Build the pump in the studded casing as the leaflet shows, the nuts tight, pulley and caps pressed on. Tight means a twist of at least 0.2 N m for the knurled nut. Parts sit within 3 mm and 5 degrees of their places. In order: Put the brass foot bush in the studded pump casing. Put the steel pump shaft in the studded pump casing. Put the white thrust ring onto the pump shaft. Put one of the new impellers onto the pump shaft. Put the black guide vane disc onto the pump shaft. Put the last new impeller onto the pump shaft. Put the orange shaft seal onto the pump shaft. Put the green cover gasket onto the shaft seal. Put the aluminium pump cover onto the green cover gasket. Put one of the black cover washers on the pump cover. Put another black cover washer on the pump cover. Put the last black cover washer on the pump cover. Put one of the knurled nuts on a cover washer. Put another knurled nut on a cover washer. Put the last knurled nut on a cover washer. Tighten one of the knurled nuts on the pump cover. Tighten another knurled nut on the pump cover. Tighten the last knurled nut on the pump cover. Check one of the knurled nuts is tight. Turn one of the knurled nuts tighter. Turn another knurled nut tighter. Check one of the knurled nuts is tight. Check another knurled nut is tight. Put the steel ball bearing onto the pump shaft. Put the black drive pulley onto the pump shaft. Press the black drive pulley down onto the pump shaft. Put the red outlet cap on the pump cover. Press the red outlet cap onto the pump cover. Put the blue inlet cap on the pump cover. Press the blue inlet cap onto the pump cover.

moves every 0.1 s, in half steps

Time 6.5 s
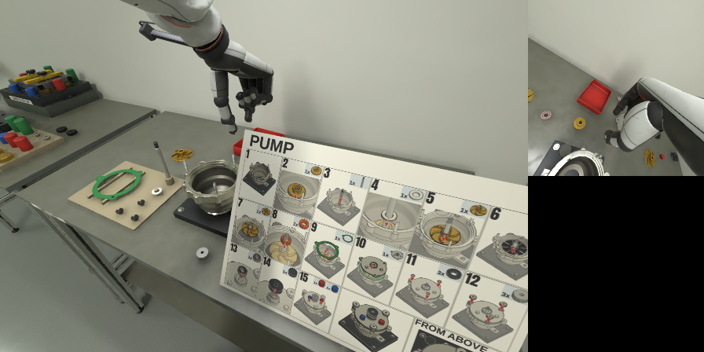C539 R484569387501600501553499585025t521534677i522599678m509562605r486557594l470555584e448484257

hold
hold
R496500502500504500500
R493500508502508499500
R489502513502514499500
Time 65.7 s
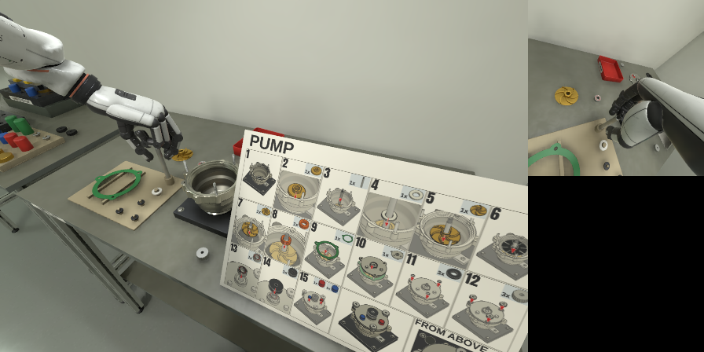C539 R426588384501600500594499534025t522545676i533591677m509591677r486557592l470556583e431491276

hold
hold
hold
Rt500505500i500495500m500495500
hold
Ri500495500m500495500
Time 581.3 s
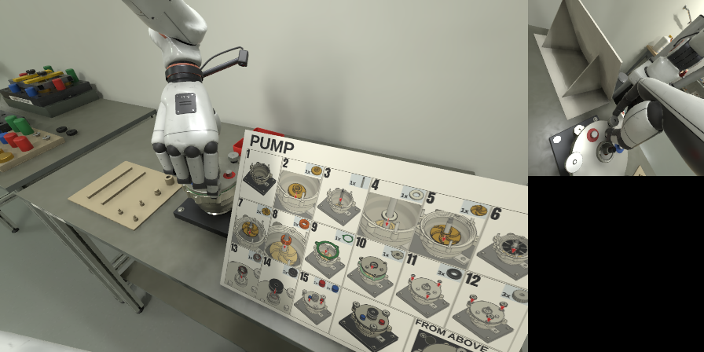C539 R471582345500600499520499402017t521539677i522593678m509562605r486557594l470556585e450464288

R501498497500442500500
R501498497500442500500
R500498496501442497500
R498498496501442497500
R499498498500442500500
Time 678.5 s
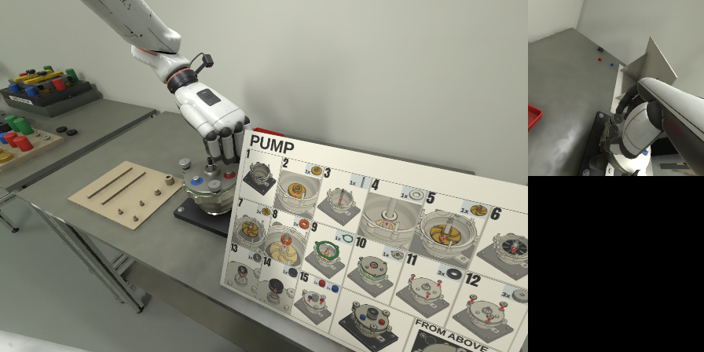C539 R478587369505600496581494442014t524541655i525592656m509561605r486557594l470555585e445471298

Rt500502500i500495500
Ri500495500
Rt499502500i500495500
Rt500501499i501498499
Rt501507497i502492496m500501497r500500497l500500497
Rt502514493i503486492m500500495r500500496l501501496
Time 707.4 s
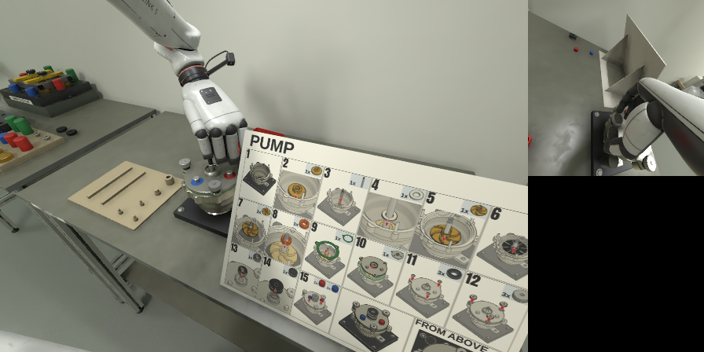C539 R478588369504600495560494420020t525538655i524596656m509562605r486558593l469555585e448477305

R501498497499464498500r500500501
R501498497500466500500
R501498497500466500500
R503498496502466499500
R504496498502468499500
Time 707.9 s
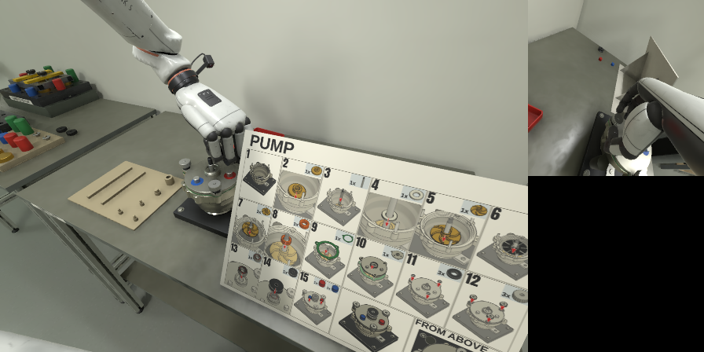C539 R478588369505600497583494445020t525538655i524596656m509562605r486557594l469555585e445471298

R501496497500468500500
R501498497500466500500
R502498499502466499500
R502498499502468499500
R501498497500468500500
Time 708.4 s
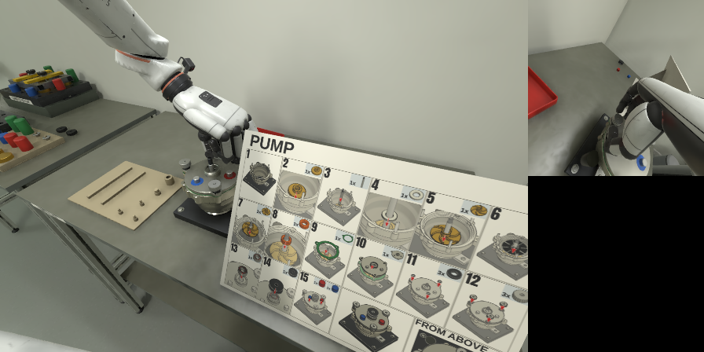C539 R479588370506600499596494474020t525538655i524596656m509562605r486557594l469555585e444466291

R503498496500474500500
R501498497502482499500
R501498497
R501498497500498500500
hold
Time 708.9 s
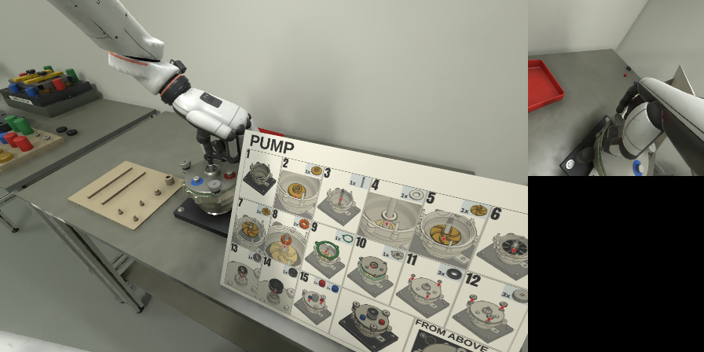C539 R479588369506600499599494486020t525538655i524596656m509562605r486557594l469555585e444463287

Rt499503500i500497500
Rt500505500i501495500
hold
Ri500495500
Rt500502500i500495500
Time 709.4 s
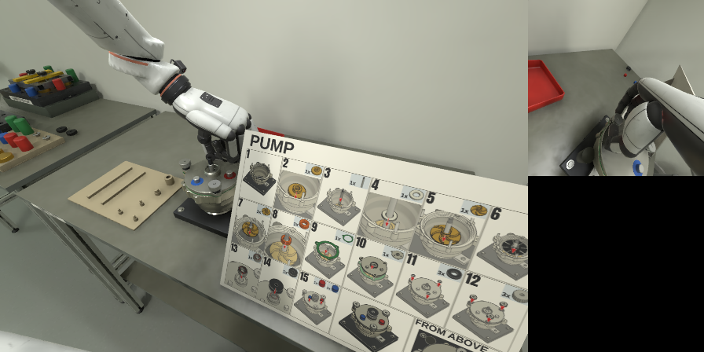C539 R479588369506600499599494486013t524542655i525590657m509562605r486557594l469555585e444463287

Ri500495500
Rt500503500i501494500
Rt500504500i501494500
Rt500499499i500499499
Rt501505498i501495497m500499498r500500498l501500499
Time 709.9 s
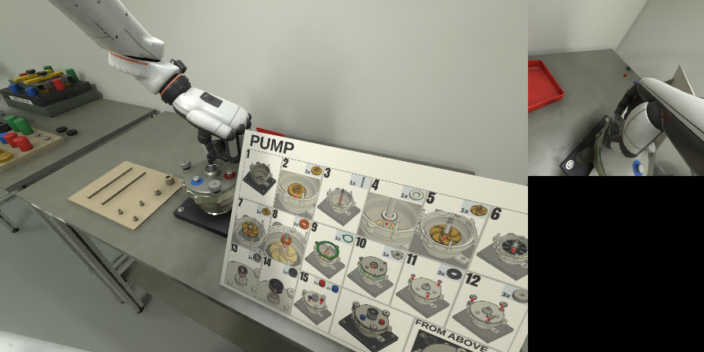C539 R479588369506600499599494486008t524544655i525585657m509562605r486557594l470555585e444463287

Rt501511495i502490494m500499495r500500496l501501496
Rt502515494i503485493r500500496
Ri502487494m500500495r500500496l501501496
Rt501514495i502486494m500500495r500500496l501501496
Rr500500496
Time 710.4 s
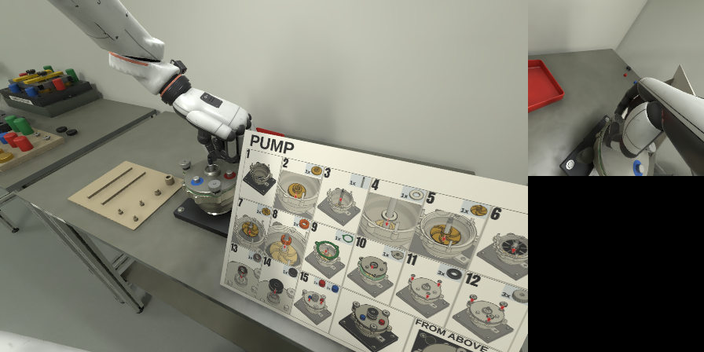C539 R479588369506600499599494486004t525547654i526583656m509562597r486557588l471557578e444463288

Rm500500496r500501496l500500497
Rm500500496r500501496l500500497
R501498497500504500500
R501498497500510500500m500500496r500501496l500501497
R501498497500518500500
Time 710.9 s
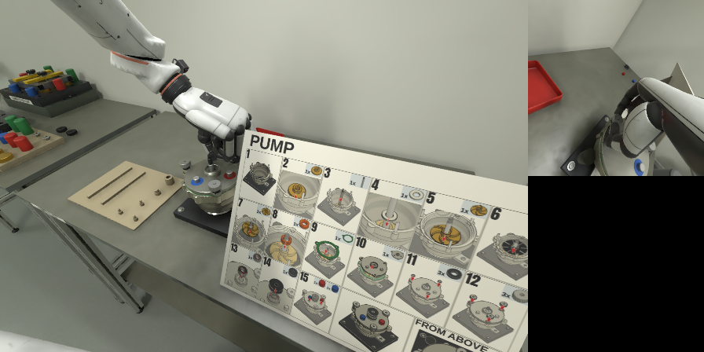C539 R479588369506600499598494480004t524547654i526582656m509562592r486559582l470558574e444464288

R501498497500528500500t502514494m500501497r500501497
R501498497500534500500m500502498r499502498l499501499
R501498497500534500500
R500498496500530500500
R498498496500524500500
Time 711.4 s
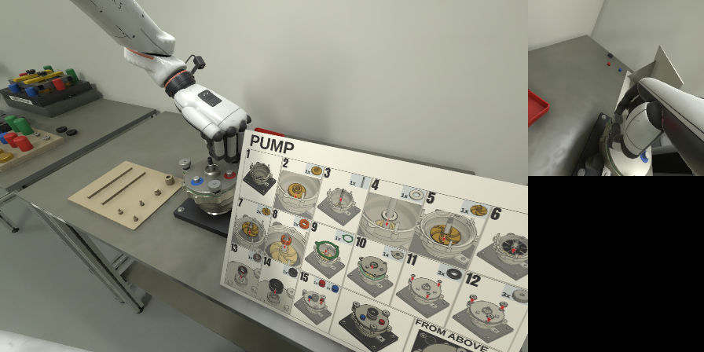C539 R479588369506600497588493453005t521547654i526582656m509564589r485560580l469559573e444469295

R498498496500514500500
hold
hold
R500498496500508500500t506514494r500501499
R500498496500516500500
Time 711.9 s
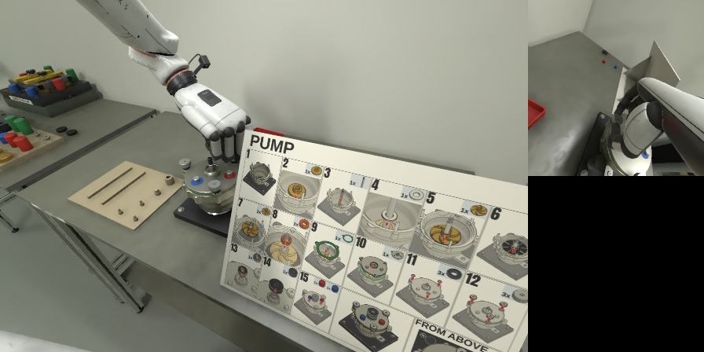C539 R479588369506600497584493446005t522547654i526582656m509564589r485561580l469559573e445470297

R499498498500526500500
R499498498500532500500
R499498498501534502500
R499498498501532502500
R499498498500528500500
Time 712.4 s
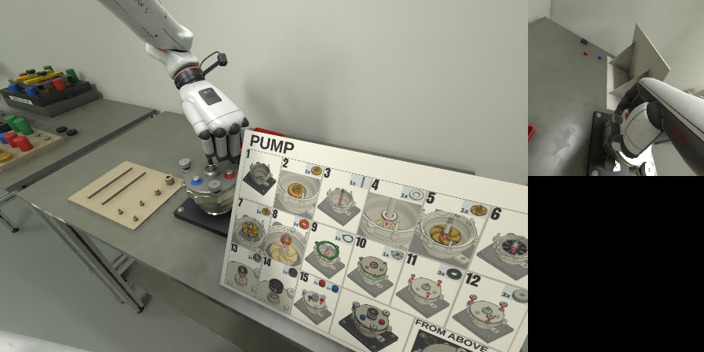C539 R478588369505600495565493425005t522547654i526582656m509564589r486561580l469559573e447475303

R499498498500520500500
R499498498500512500500
hold
hold
R501498497500506500500
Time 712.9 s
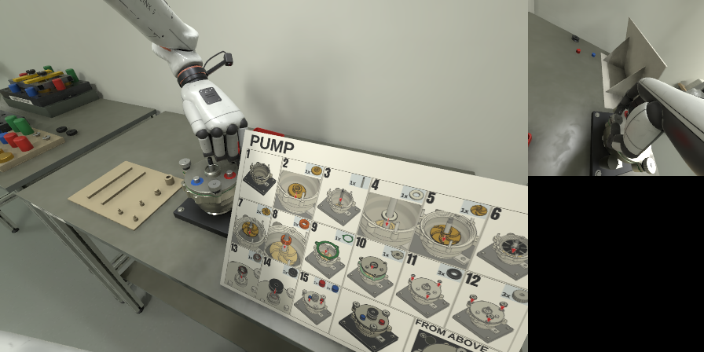C539 R478588369504600495560493420005t522547654i526582656m509564589r486561580l469559573e448477305

R499498498500512500500
R499500498500520500500
R499500498500524500500t506515493i502487493l501501500
R500498500500522500500
R500498500502518499500
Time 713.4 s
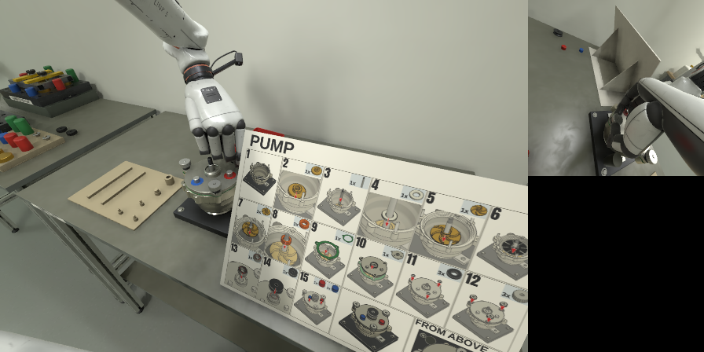C539 R478588369504600494544493411005t522547654i526582656m509564589r486561579l469560572e450480308

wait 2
Rt505511495i502490495
Rt502504499i501496499
Rt500499500i500501500
Rt500499500
Rt500498500i499501500
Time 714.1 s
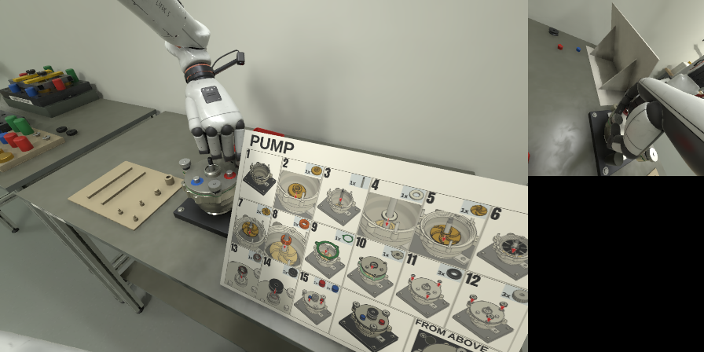C539 R478588370504600494542493410008t522545654i525585657m509564589r486561579l469560572e450481308

Rt501498499i500501499
Rt501494500i499507500m500499502r500499502l500499502
Rt501491501i499512499m500499508r500500505l500500504
Rt501494501m500499508r500499506l500498505
Rt501498500i499504500m500500509r501495506l501497508
Rm499500508r500496506
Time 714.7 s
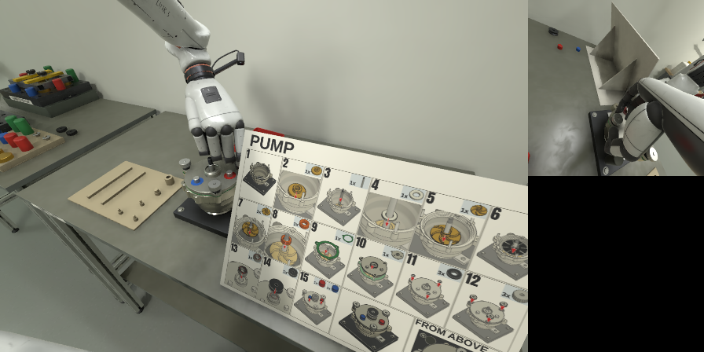C539 R478588370504600494542493410022t523537655i524597656m509562598r486559586l469557578e450481308

Rm499500507r500500505l500500504
Ri500499500r500501505l500500503
R503498496501492502500m500500502r500500503
R503498496501484502500r500499502
R500498496500474500500r500499502l501499501
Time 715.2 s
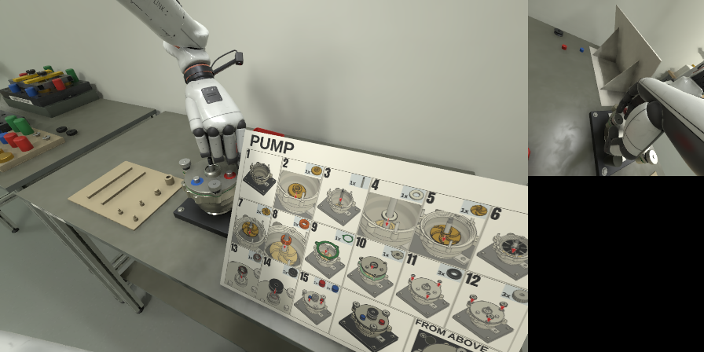C539 R478588369503600495547494412020t524538654i524595657m509562605r486557593l469556584e450479307

R501498497499466498500m500500501r500500501
R501498497500464500500
R501498497500464500500
R501496497500464500500
R499496498502464499500
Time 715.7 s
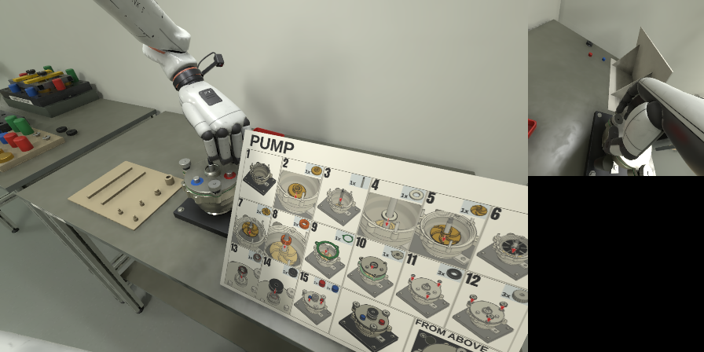C539 R478588369504600496574494433020t524538654i524595657m509562605r486557594l470555585e446473301

R501498497502464499500
R501498497500464500500
R501498497500464500500
R501498497501464497500
R501498497502464499500
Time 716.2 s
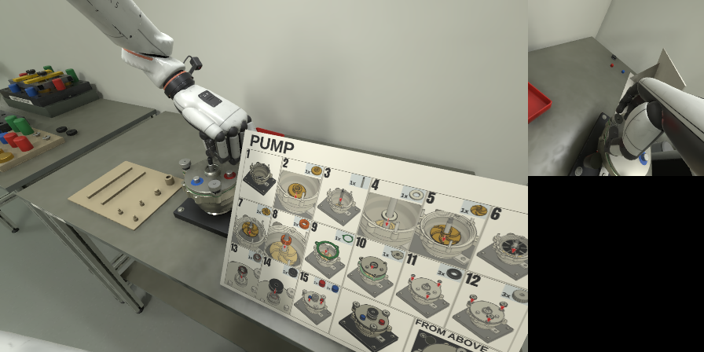C539 R479588369506600498593493463020t524538654i524596657m509562605r486557594l469555585e444467293

R501498497500464500500
R504496498500472500500
R502498499502482499500
R501498497502490499500
hold
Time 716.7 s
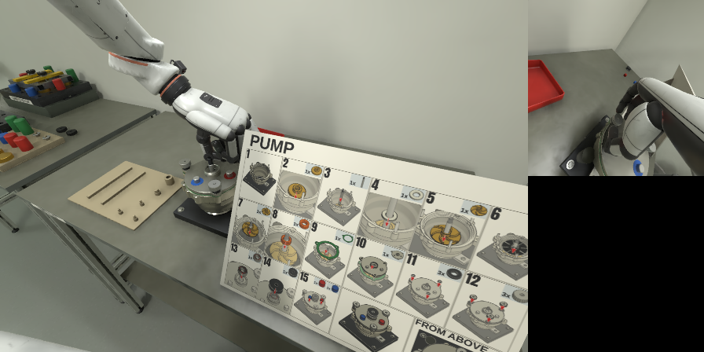C539 R479588369506600499599493486020t524538654i524595657m509562605r486557594l469555585e444463288

hold
Rt500503501i500497500
Rt501505500i501495500
Ri501495500
Ri500494500
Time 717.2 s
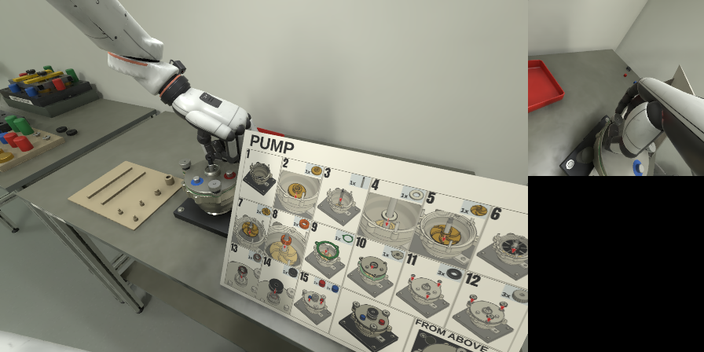C539 R479588369507600499599493486013t524542654i525591657m509562605r486557594l470555585e444463287

Rt500502500i500494500
Ri500494500
Rt500497500i501498499
Rt500504498i501494497m500500498r500500499l500500499
Rt501511496i502488494m500499495r500500496l500500496
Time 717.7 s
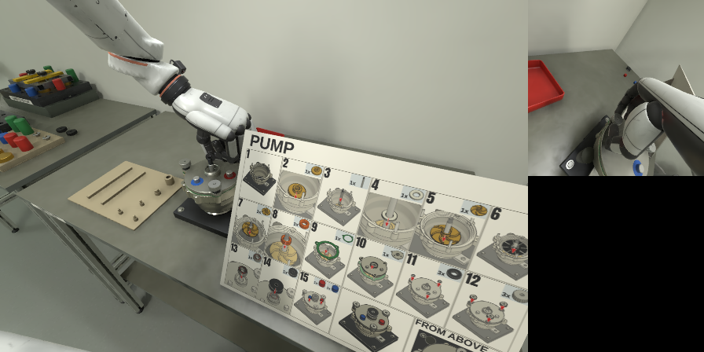C539 R479588369507600499599493486009t524543654i525585656m509562604r486557593l470555584e444463287

Rt502517494i503484492l501501496
Rm500500495r500500496l501501496
Rt502516494i503485493m500500495r500500496l501501496
Rr500500496
Rm500500496r500501496l500501497
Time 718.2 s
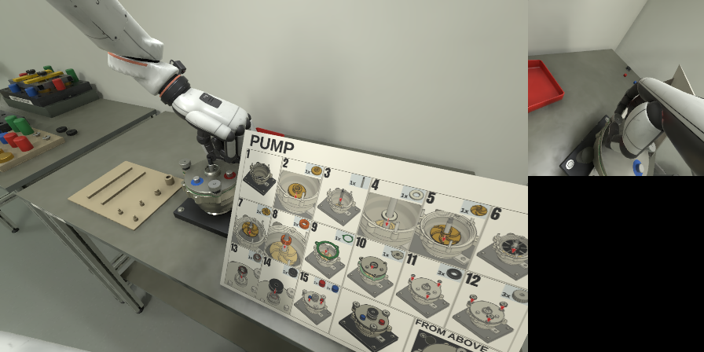C539 R479588369507600499599493486007t525545654i526584656m509561597r486557587l471557578e444463287

Rt501515494i503484492m501500496r500501496l500501497
hold
Rm500500496r500501496l500501497
hold
R502498499500506500500m500501497r499501497
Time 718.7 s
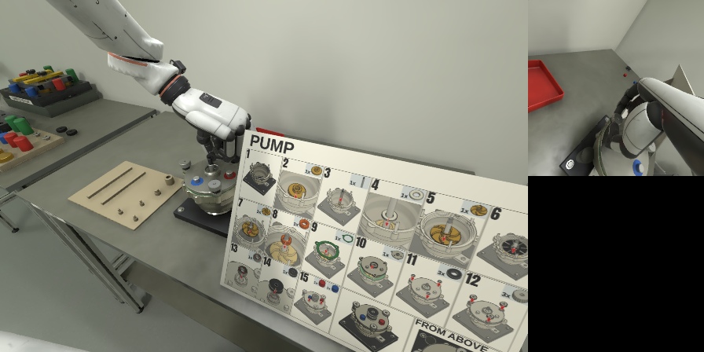C539 R479588369507600499599493485007t525545654i527584656m509562591r486559581l470558573e444463287

R500498500500514500500m500502498r499502498l499501499
R500498500500524500500
R502498499500530500500
R501498497500532500500
R501498497500534500500
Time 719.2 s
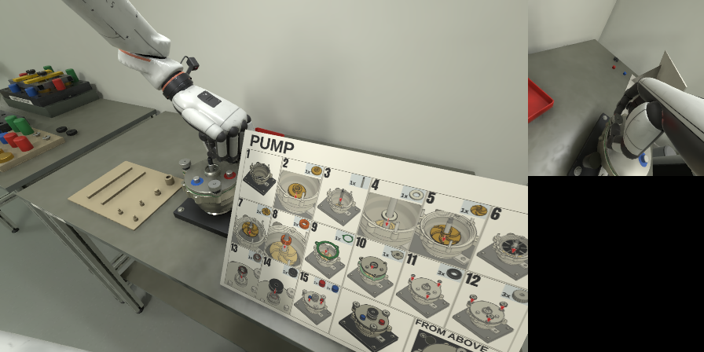C539 R479588369507600498591493460007t521545654i527583656m509563589r486560580l469559572e444467293

R501498497498528501500
R500498496498520501500t506516493r500501499
hold
hold
R501498497501508502500t508516493
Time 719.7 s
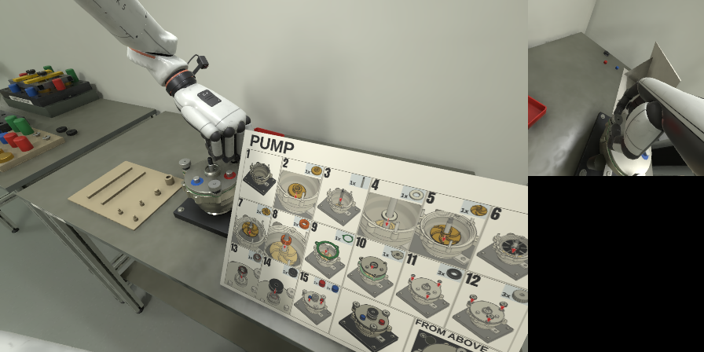C539 R479588369506600497586493449007t520545654i527583656m509563589r486561579l469559572e445470297

R501498497500518500500
R501498497500526500500
R501498497500532500500
R499498498500536500500
R499498498500534500500
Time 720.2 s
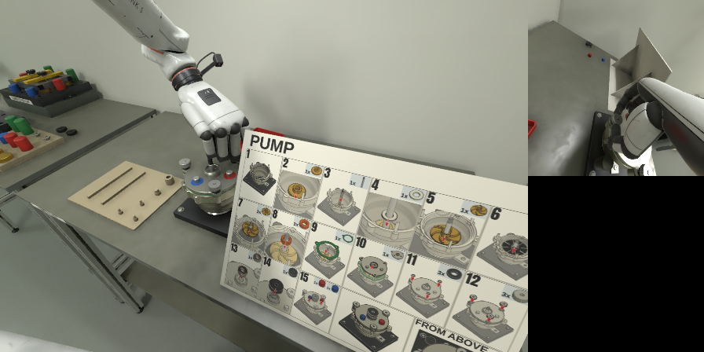C539 R478588369505600495569493428007t520545654i527583656m509563589r486561579l469559572e446474302

R499498498501528502500
R502496499501520502500t509517493i501486493
hold
R501498497500504500500
hold
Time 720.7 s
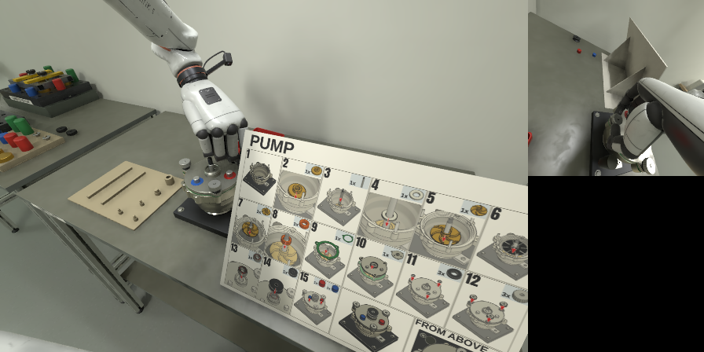C539 R478588369504600495561493421008t522544654i526583656m509563589r486561579l469559572e448477304

hold
R502498499500508500500
R502498499500512500500
R502498499500518500500
R501498497500522500500
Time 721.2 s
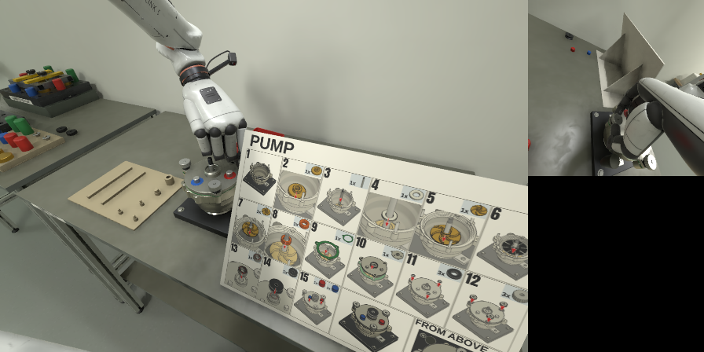C539 R478588369504600494553493415008t522544654i526583656m509563589r486561579l469559572e449478306

R501498497500520500500
R501498497500514500500
R502498499500508500500t509517492i502486493
hold
hold
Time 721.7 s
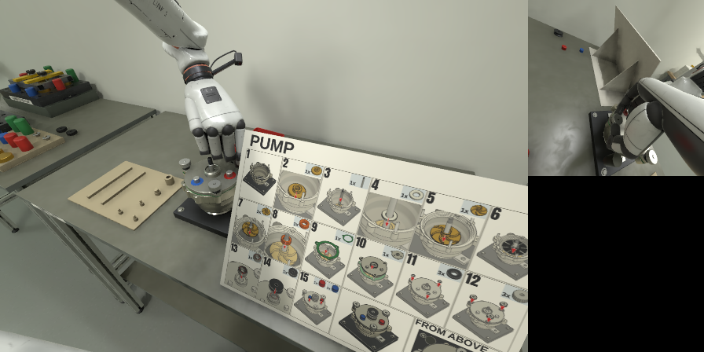C539 R478588369504600494546493412008t522544654i525583656m509563589r486561579l469559572e450480307

Rt504509497i501493497
Rt499500500i500499500
Rt500499500i500501500
Rt501498500i500501500
Rt501498500i500502500
Rt501498500i500502500
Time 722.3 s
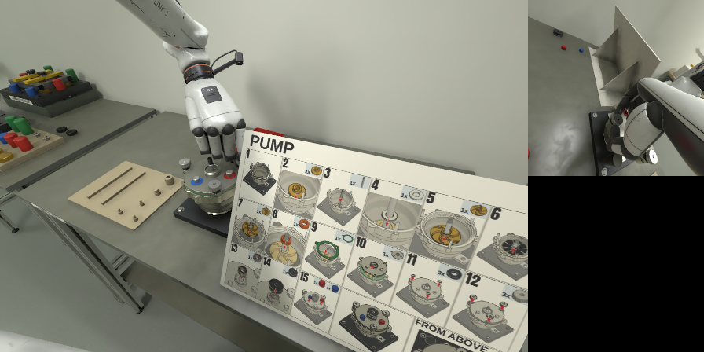C539 R478588370504600494546493411012t522542655i525586657m509563589r486561579l469559572e450480307

Rt501492502i499510499m500499506r500498505l501498503
Rt501494500i498510499m500498510l501497505
Rt502497500i499507500m500498511r500497510l501497508
Rt502502499m500500509l500499505
Rm500500506r500500505l500500504
